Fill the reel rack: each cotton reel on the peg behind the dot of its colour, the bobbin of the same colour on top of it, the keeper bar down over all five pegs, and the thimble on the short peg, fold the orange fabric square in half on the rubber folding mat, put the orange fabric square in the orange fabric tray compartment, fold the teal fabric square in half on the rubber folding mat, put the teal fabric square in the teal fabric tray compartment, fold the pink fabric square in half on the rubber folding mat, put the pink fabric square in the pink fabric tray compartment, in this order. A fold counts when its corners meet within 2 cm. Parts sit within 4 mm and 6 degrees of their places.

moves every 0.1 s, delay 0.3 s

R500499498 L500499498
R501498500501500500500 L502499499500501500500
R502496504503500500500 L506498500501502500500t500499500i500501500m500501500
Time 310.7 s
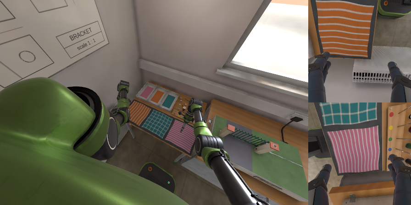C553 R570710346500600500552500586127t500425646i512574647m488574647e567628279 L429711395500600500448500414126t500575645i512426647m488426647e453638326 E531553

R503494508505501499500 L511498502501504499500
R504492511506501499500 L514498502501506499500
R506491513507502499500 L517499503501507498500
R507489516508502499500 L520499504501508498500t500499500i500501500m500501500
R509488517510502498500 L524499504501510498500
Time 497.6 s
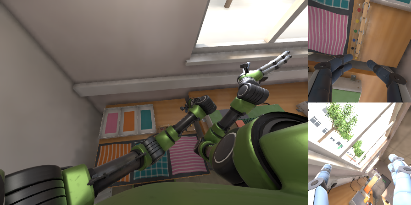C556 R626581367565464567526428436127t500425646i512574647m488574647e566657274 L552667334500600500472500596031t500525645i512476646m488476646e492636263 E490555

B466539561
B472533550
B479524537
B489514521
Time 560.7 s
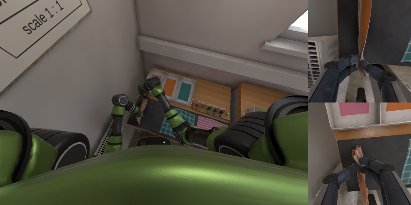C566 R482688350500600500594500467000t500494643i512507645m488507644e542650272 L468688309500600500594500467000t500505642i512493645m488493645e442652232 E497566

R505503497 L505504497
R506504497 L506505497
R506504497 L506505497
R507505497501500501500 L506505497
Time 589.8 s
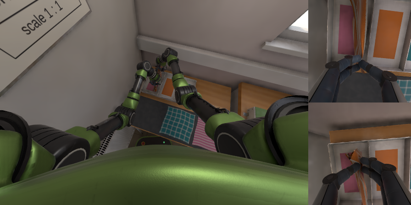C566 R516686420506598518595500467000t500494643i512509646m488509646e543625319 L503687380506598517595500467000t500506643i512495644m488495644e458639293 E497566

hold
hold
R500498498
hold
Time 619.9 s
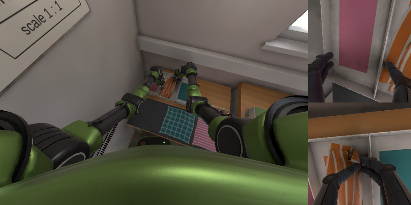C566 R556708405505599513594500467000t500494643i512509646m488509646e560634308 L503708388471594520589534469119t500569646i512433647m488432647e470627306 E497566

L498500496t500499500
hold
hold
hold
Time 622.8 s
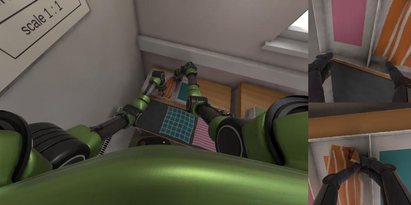C566 R556708405505599513594500467000t500494643i512509646m488509646e560634308 L505706370466594509589535469118t500568646i512433647m488432647e468637294 E497566

L503503499
L502503499
L500502499
hold
hold
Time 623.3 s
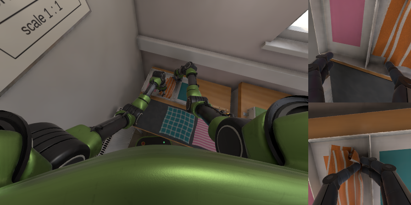C566 R556708405505599513594500467000t500494643i512509646m488509646e560634308 L506707370466594509589535469118t500568646i512433647m488432647e469636294 E497566

hold
L499500499
hold
L499501499
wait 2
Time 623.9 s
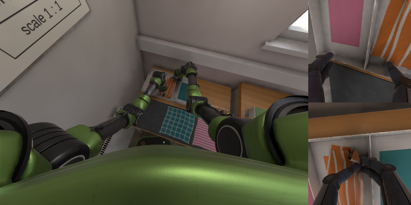C566 R556708405505599513594500467000t500494643i512509646m488509646e560634308 L506708370466594509589535469118t500568646i512433647m488432647e469636294 E497566

L499501499
hold
L499500499
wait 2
L497500500
L495500501
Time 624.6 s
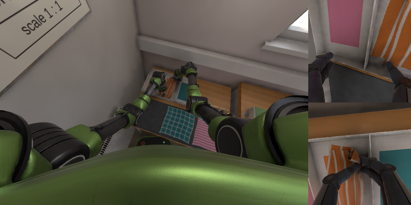C566 R556708405505599513594500467000t500494643i512509646m488509646e560634308 L506708370467594509589534469118t500568646i512433647m488432647e469636295 E497566

L493500502
L492500502
L492500502
L492500502
L492500502
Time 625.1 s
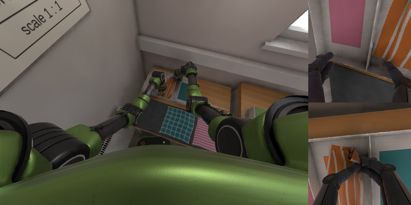C566 R556708405505599513594500467000t500494643i512509646m488509646e560634308 L504708371467594509589534469119t500569646i512433647m488432647e468636295 E497566

L492500502
L492500502
L492500502
L492500502t500499499
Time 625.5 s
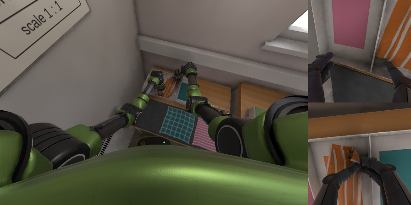C566 R556708405505599513594500467000t500494643i512509646m488509646e560634308 L502708372467594509589534469119t500569646i512433647m488432647e467636295 E497566

L493500502
L493500502
L493500502
Lt500500501
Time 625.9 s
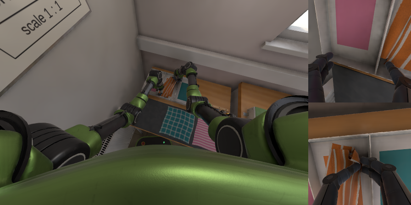C566 R556708405505599513594500467000t500494643i512509646m488509646e560634308 L499708373467594509589534469118t500568645i512433647m488432647e466636296 E497566

hold
hold
hold
L499500499t500499501
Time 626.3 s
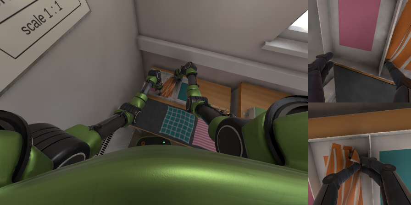C566 R556708405505599513594500467000t500494643i512509646m488509646e560634308 L498708374467594509589534469119t500569645i512433647m488432647e466636296 E497566

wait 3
R498499499t500506497i500493497m500494497
R497499500t500499500i500498499m500499499
R497499500t500491502i500505500m500506500
R497498500t500490503i500506501m500506501 Lt500498500
R497498500t500487502i500510501m500511501
R497496500t500494501i500506501m500506501
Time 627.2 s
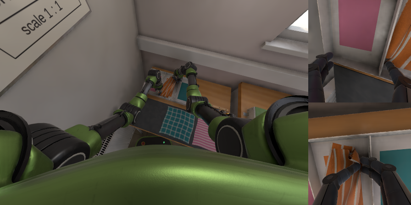C566 R556708406505599513594500467000t500493643i512509645m488509645e560634308 L498708374467594509589534469119t500569646i512433647m488432647e465636296 E497566

R498494499t500495500i500505500m500505500
R499492499t500497500i500504500m500504500
R499489498m500503500
R499485498
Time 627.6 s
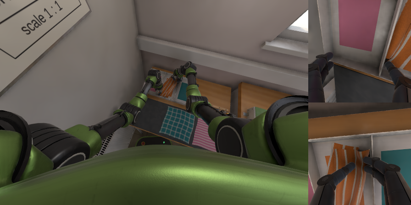C566 R555708406505599513594500467021t500481646i512518646m488518646e560634308 L498708374467594509589534469118t500568645i512433647m488432647e465636296 E497566

R499480497
R499477496 Lt500500501
R498476496
R498478496
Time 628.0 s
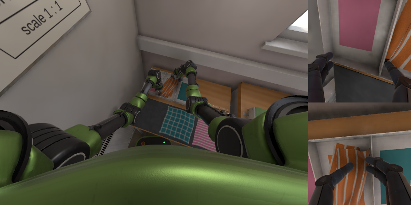C566 R555704406505599513594500467027t500478646i512521646m488521646e559635307 L498708374467594509589534469118t500568645i512433647m488432647e466636296 E497566

R498485497 Lt500500499
hold
R500497499 Lt500501499
hold
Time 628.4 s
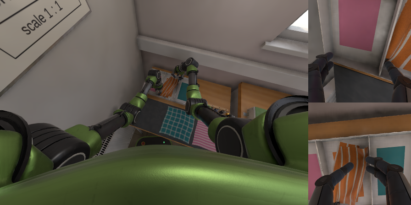C566 R554696405505599513594500467027t500478646i512521646m488521646e559637305 L498708374467594509589534469118t500568646i512433647m488432647e465636296 E497566

hold
R497499500t500499500i500501500m500501500
R494500501500500501500t500496500i500504500m500504500
R489500502501501502500
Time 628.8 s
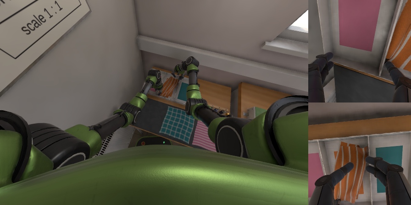C566 R554695405505599513594500467027t500478646i512521646m488521646e559636305 L498708374467594509589534469118t500568645i512433647m488432647e466636296 E497566

R486500503501501504500t500496500i500503500m500504500
R483501504501502505500t500493500i500507500m500507500
R480501506500503507500t500496500i500504500m500504500
R478501506500504508500t500490500i500511500m500511500 Lt500501501
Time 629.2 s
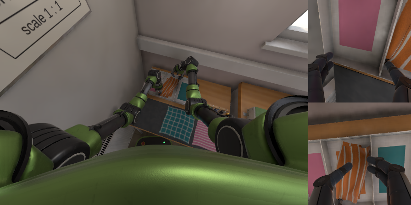C566 R551695405503599513594502466034t500474646i512525647m488525647e558636306 L498708374467594509589534469118t500568645i512433647m488432647e466636296 E497566

R478501506501504509500t500497500i500504500m500504500
R477501505501504510500t500490500i500510500m500510500
R477501506501504510500t500496500i500503500m500503500
R477501506501504510500t500489500i500511500m500511500
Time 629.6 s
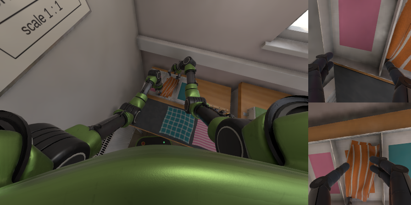C566 R544696408494599513592511462051t500466646i512533647m488533647e557635307 L498708374467594509589534469118t500568646i512433647m488432647e466636296 E497566

R477502506501504510500t500497500i500504500m500504500 Lt500501499
R477502506501504510500t500490500i500511500m500510500
R477501506501504509500t500496500i500504500m500504500
R477501506501504508500t500489500i500511500m500511500
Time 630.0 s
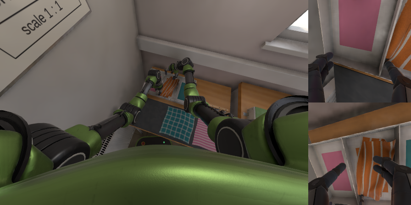C566 R536697411483597515588522458068t500457646i512542647m488542647e557634309 L498708374467594509589534469118t500568646i512433647m488432647e466636296 E497566

R477501505501503507500t500496500i500504500m500504500
R477502505501502506500t500489500i500511500m500511500
R477504505t500484500i500516500m500516500
R479508505500501502500t500485500i500515500m500516500 Lt500501499
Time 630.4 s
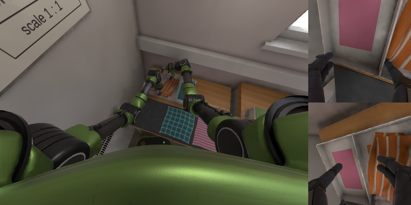C566 R527698413473595517583531454085t500448646i512550647m488550647e555633311 L498708374467594509589534469119t500569646i512433647m488432647e466636296 E497566

R481511504t500491499
R486513502
R490512501
R494511499
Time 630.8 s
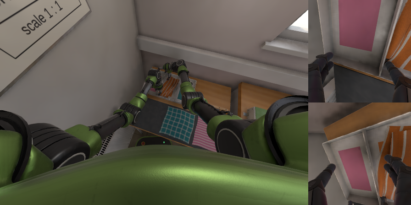C566 R521700415470594517581534453115t500433646i512565647m488566647e553631313 L498708374467594509589534469119t500569645i512433647m488432647e466636296 E497566

R497508499
hold
R499501498
Lt500500501
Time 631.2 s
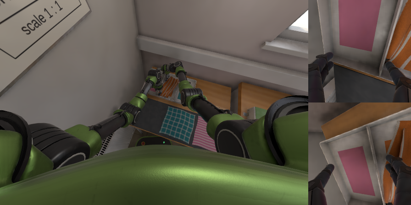C566 R517704416470594517581534453118t500432645i512567647m488567647e551627316 L498708374467594509589534469119t500569645i512433647m488432647e466636296 E497566

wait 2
R501500497
R501502496
R501503495
R501503496
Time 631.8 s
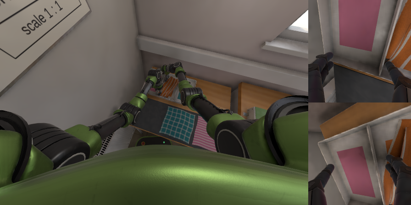C566 R517705416470594517581534453118t500432645i512567647m488567647e551627317 L498708374467594509589534469119t500569646i512433647m488432647e466636296 E497566

hold
hold
R499499499
hold
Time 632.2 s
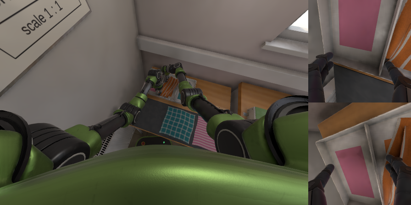C566 R518707415470594517581534453118t500432645i512567647m488567647e551627317 L498708374467594509589534469119t500569646i512433647m488432647e466636296 E497566

Lt500500499
hold
R500499498
R500500498
hold
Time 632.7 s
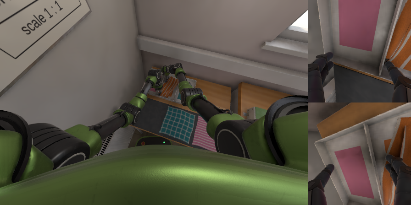C566 R518707415470594517581534453118t500432645i512567647m488567647e551627317 L498708374467594509589534469119t500569645i512433647m488432647e466636296 E497566

R500500499
R499500499 Lt500500501
R499501498
hold
R500500498
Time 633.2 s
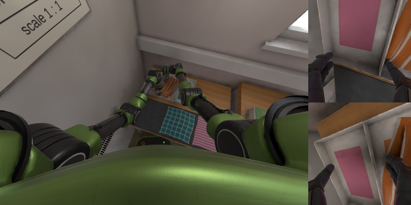C566 R518708415470594517581534453118t500432645i512567647m488567647e551627317 L498708374467594509589534469119t500569645i512433647m488432647e466636296 E497566

hold
R500501498m500500499
R499500497i500501499
R499500495
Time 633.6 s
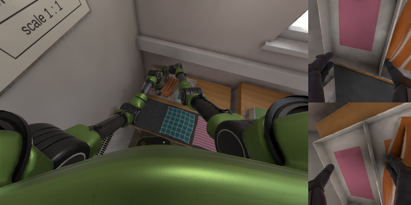C566 R518708415470594517581534453118t500432645i512567647m488567647e551626318 L498708374467594509589534469119t500568646i512433647m488432647e466636296 E497566

R499500494
R499499493
R499500493i500502500
R499500493
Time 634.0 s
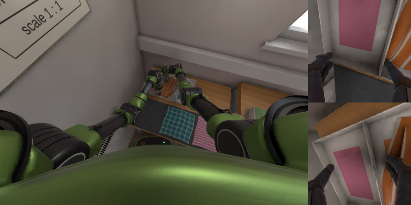C566 R518708415471594517581534453118t500432645i512566647m488567646e551627317 L498708374467594509589534469119t500569646i512433647m488432647e466636296 E497566

R499500493m500500501
R499500493 Lt500500499
R499500493
R499500493
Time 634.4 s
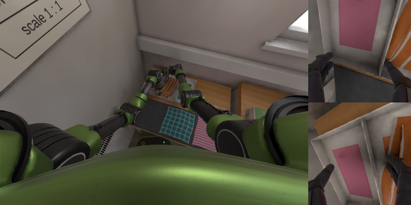C566 R517708413471594517581534453119t500432645i512568647m488567646e551630314 L498708374467594509589534469119t500569646i512433647m488432647e466636296 E497566

hold
Rm500501499
Lt500500501
Ri500499500
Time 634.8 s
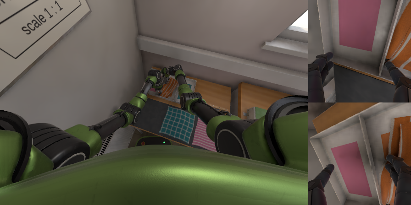C566 R517708411471594517581534453119t500432645i512568647m488567647e551632312 L498708374467594509589534469119t500569645i512433647m488432647e466636296 E497566

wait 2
L499497499500500500500
L499494499
L499489499
L500485499
